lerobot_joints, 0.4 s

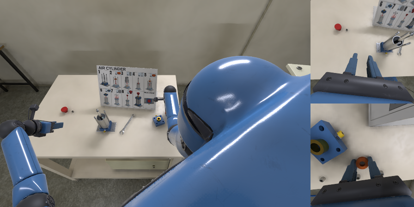R joints 46 20 66 0 -86 90, 410 -557 12, 0 0 -100, 70 -72 0, 35. L joints -10 40 60 26 -77 132, 722 10 207, 31 -48 -82, -84 -54 0, 30. Torso joints 843. Base. Head -48 52. Camera 81 -56 877, 41 -46 -79, -74 -67 0
{"right_j1.pos": 45.9, "right_j2.pos": 20.2, "right_j3.pos": 65.9, "right_j4.pos": 0.0, "right_j5.pos": -86.1, "right_j6.pos": 89.7, "right_grip.pos": 37, "left_j1.pos": -9.8, "left_j2.pos": 40.2, "left_j3.pos": 60.4, "left_j4.pos": 25.7, "left_j5.pos": -76.8, "left_j6.pos": 132.1, "left_grip.pos": 32, "t1.pos": 842.6, "forward.pos": 0.0, "left.pos": 0.0, "turn_left.pos": 0.0, "pan.pos": -48.1, "tilt.pos": 52.0}

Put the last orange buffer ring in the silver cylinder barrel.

{"right_j1.pos": 43.4, "right_j2.pos": 18.6, "right_j3.pos": 78.7, "right_j4.pos": -0.1, "right_j5.pos": -96.7, "right_j6.pos": 86.3, "right_grip.pos": 0, "left_j1.pos": -9.7, "left_j2.pos": 40.3, "left_j3.pos": 60.3, "left_j4.pos": 25.7, "left_j5.pos": -76.8, "left_j6.pos": 132.0, "left_grip.pos": 32, "t1.pos": 842.7, "forward.pos": 0.0, "left.pos": 0.1, "turn_left.pos": 0.0, "pan.pos": -48.0, "tilt.pos": 52.0}
